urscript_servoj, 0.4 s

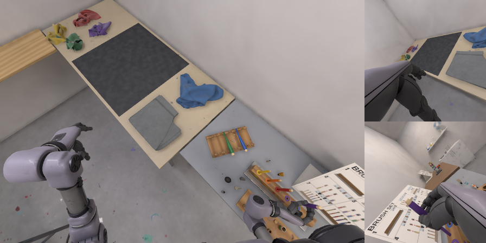R joints -46 9 90 -62 -102 -133, -2 -515 956, 25 -97 -8, -97 -25 -2, 11, tips 15 35 124, 22 62 125, 5 60 125, -11 38 58, -28 40 51. L joints 7 16 135 14 -103 12, 440 311 1122, 0 0 -100, -100 0 0, 96, tips 15 12 123, 26 -105 124, 5 -106 125, -16 -106 122, -40 -102 103. Torso joints 597. Base. Head -14 68. Camera 216 -13 1685, 37 -9 -93, -23 -97 0
servoj([-0.8036, 0.1493, 1.5686, -1.0787, -1.7866, -2.3194]) # right
rq_move(225) # right
set_thumb([0.015, 0.035, 0.124]) # right
set_index([0.022, 0.062, 0.125]) # right
set_middle([0.005, 0.060, 0.125]) # right
set_ring([-0.011, 0.038, 0.058]) # right
set_little([-0.028, 0.040, 0.051]) # right
servoj([0.1146, 0.2857, 2.3530, 0.2510, -1.7961, 0.2046]) # left
rq_move(0) # left
set_thumb([0.015, 0.012, 0.123]) # left
set_index([0.026, -0.105, 0.124]) # left
set_middle([0.005, -0.106, 0.125]) # left
set_ring([-0.016, -0.106, 0.122]) # left
set_little([-0.040, -0.102, 0.103]) # left
set_torso([0.597])
set_base([0.000, 0.000, 0.0000])
set_head([-0.2364, 1.1821])

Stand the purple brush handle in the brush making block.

servoj([-0.7266, 0.1307, 1.4049, -1.1775, -1.7588, -2.2807]) # right
rq_move(255) # right
set_thumb([0.017, 0.053, 0.118]) # right
set_index([0.021, 0.053, 0.122]) # right
set_middle([0.005, 0.052, 0.121]) # right
set_ring([-0.012, 0.038, 0.058]) # right
set_little([-0.027, 0.040, 0.052]) # right
servoj([0.1147, 0.2866, 2.3527, 0.2526, -1.7958, 0.2058]) # left
